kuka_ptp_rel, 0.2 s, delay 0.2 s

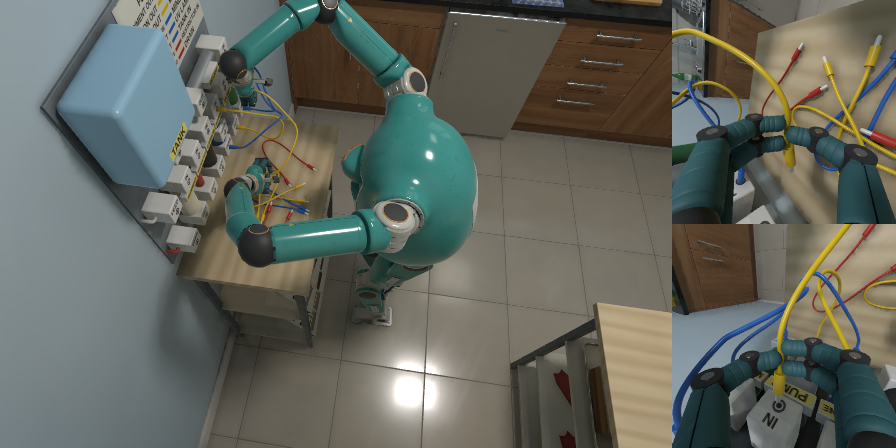R joints 138 47 -112 84 110 -99 -44, 506 -201 1147, 7 -49 -87, -8 87 -49, 0, tips 0 -11 130, 12 5 131, -12 5 130. L joints 111 54 -110 102 -15 29 112, 437 -28 974, -11 -76 -64, -16 65 -74, 0, tips 0 11 130, 12 -6 131, -12 -5 131. Torso joints 471. Base. Camera 94 749 2109, 7 -48 -88, -99 -15 0

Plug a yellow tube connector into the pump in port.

R: PTP_REL {A1 -0.41, A2 -0.02, A3 -0.07, A4 -0.15, A5 -0.31, A6 0.29, A7 -0.10}
L: PTP_REL {A1 1.17, A2 -1.26, A3 -1.01, A4 -1.91, A5 -2.47, A6 -1.44, A7 -1.44}
